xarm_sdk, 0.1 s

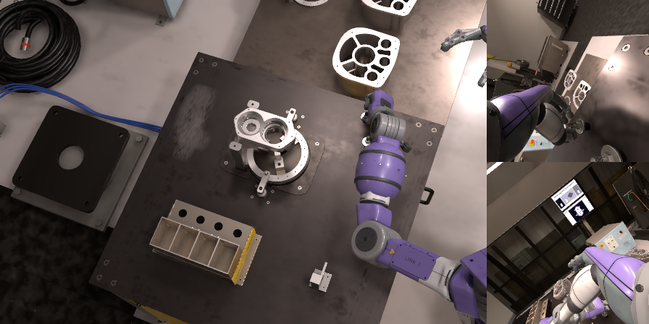R 597 -3 398, -20 94 -27, 97 23 7, 96, tips 15 -12 123, 21 106 124, 4 106 125, -13 107 122. L 716 155 57, 36 33 -87, -67 75 0, 19, tips 15 -30 125, 24 -66 125, 7 -62 126, -10 -40 66. Camera 27 602 1774, 38 -4 -92, -39 -92 -12
right.set_servo_cartesian([597.0, -2.5, 397.9, 165.7, -73.9, 116.9])
right.set_gripper_position(850)
right.move_thumb(14.9, -11.9, 123.1)
right.move_index(21.1, 105.6, 124.2)
right.move_middle(3.9, 106.2, 125.3)
right.move_ring(-12.6, 106.7, 121.6)
left.set_servo_cartesian([716.0, 154.5, 57.1, 180.0, 29.3, -138.2])
left.set_gripper_position(170)
left.move_thumb(15.1, -30.1, 124.6)
left.move_index(23.7, -66.1, 125.2)
left.move_middle(6.7, -62.3, 125.7)
left.move_ring(-9.8, -40.1, 66.0)

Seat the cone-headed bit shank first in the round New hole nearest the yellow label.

right.set_servo_cartesian([597.0, -2.6, 398.0, 165.7, -73.9, 116.9])
left.set_servo_cartesian([716.5, 154.3, 53.6, 180.0, 29.3, -138.2])
left.set_gripper_position(103)
left.move_thumb(15.1, -34.5, 124.6)
left.move_index(23.7, -62.2, 125.1)
left.move_middle(6.7, -56.4, 125.7)
left.move_ring(-9.9, -40.2, 65.5)
